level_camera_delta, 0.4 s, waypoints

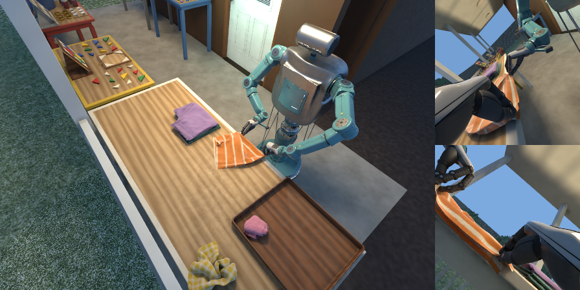R 231 1161 1070, -62 54 -57, -40 -84 -37, 0, tips 16 41 126, 21 51 126, 4 50 126. L 361 1137 881, -18 97 17, 70 25 -67, 0, tips 12 -42 125, 20 -41 122, 4 -52 127. Base. Camera 1970, 3 77 64, 100 -4 0

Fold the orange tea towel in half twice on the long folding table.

R496486496501501499518t499489499i500513500m500514499 Lt507470486i499511494m501513494 B500500500
